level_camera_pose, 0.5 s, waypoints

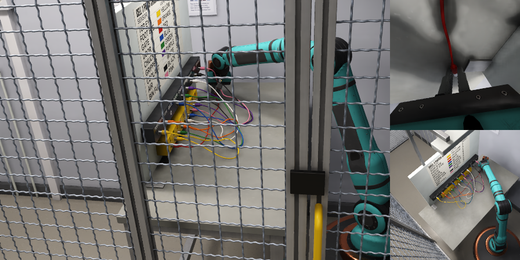R 12 882 2044, -22 88 41, -97 -14 -21, 13. Camera 901, -4 47 88, 100 9 0
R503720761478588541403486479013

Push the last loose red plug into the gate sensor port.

R507712764474588539406485471000
